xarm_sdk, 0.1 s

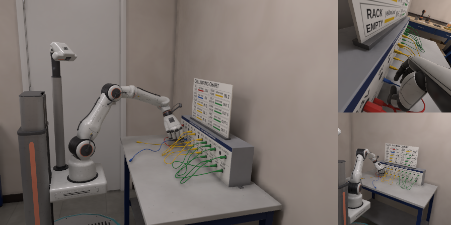R 709 78 48, 35 4 -94, -12 -99 -9, 7, tips 25 46 155, 25 87 157, 9 62 105, -14 57 93, -31 56 84. Base. Camera 16 -1390 573, 37 91 -20, 93 -37 4
arm.set_servo_cartesian([709.5, 77.9, 48.0, -174.5, -19.9, -8.9])
arm.set_gripper_position(46)
arm.move_thumb(24.9, 46.0, 155.0)
arm.move_index(25.3, 87.3, 156.9)
arm.move_middle(9.2, 62.0, 104.9)
arm.move_ring(-13.9, 57.5, 93.2)
arm.move_little(-30.6, 55.9, 84.2)
base.move(0.0, 0.0, 0.0)

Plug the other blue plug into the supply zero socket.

arm.set_servo_cartesian([708.2, 78.1, 61.0, -174.5, -19.8, -8.9])
arm.set_gripper_position(53)
arm.move_thumb(23.9, 45.0, 155.0)
arm.move_index(24.3, 88.3, 156.9)
arm.move_middle(9.2, 62.3, 104.3)
arm.move_ring(-14.0, 57.5, 92.7)
arm.move_little(-30.5, 56.0, 84.2)
